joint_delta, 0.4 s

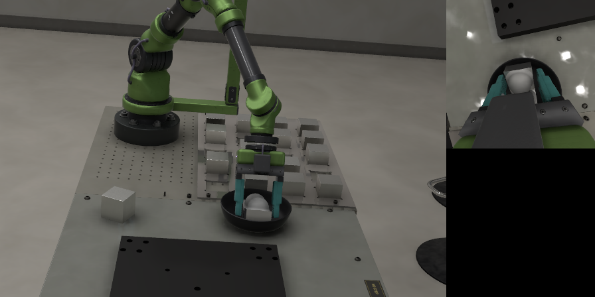R joints -34 40 -1 94 -37 32 49, 478 254 37, 42 0 -91, 0 -100 0, 64. Camera 1815 90 733, -92 6 -39, 3 100 8

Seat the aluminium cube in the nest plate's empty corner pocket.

R564416541519546605403500
